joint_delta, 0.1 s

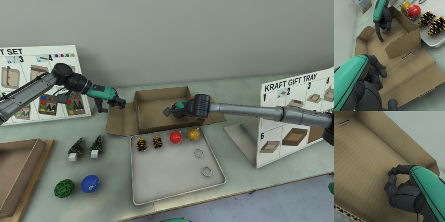R joints 73 59 -88 113 -148 59 -108, 523 -188 7, 5 1 -100, 100 -1 5, 0, tips 32 78 94, 29 110 121, 5 41 64, -10 38 59, -22 38 54. L joints 76 28 -68 57 110 -72 -75, 591 89 55, 0 -13 -99, 4 99 -13, 28, tips 16 -17 107, 16 -76 108, 6 -43 74, -10 -40 66, -22 -39 59. Torso joints 231. Base. Head -14 38. Camera 141 -20 483, 67 -19 -72, -24 -97 3

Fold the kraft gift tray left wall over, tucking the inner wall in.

R502486493478533506476500t500500500i500487504m500500500r500499501l500500500 L494501504481502493480499t500500500i500500499m500500500r500500501l500500500 B500500500
